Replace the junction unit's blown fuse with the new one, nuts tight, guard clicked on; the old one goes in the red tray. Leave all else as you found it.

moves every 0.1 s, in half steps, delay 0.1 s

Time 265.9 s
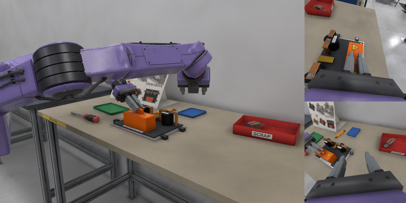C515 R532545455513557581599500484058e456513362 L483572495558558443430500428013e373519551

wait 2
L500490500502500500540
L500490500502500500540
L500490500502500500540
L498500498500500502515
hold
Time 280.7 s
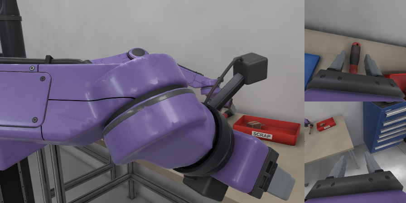C515 R534545319567557548558500419058e414513308 L586584531553564555572500430058e480522525

L458414456502508496500
L445412439504510496500
L434414427504512496500
L426416418506514496500
L426422420506516494500
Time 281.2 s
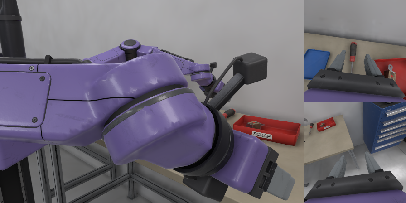C515 R534545319567557548558500419058e414513308 L574565517560561552566500424058e471513533

L432430426506514494500
L445444439504512496500
L460458456502508498500
L477476473
hold
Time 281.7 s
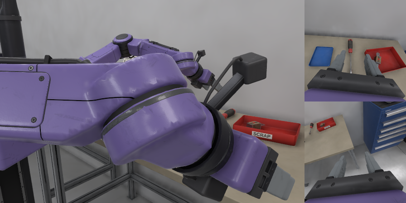C515 R534545319567557548558500419058e414513308 L562553505566557548559500419058e466507536

hold
L500500500
hold
hold
hold
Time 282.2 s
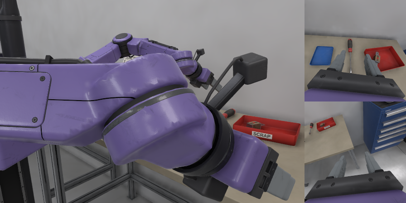C515 R534545319567557548558500419058e414513308 L562553505566558548559500419058e466507535

hold
hold
hold
hold
hold
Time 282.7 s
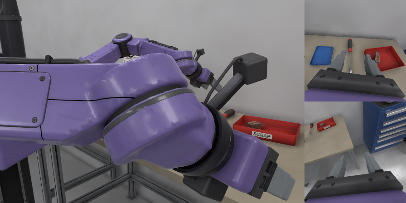C515 R534545319567557548558500419058e414513308 L562553505566558548559500419058e466507535

done
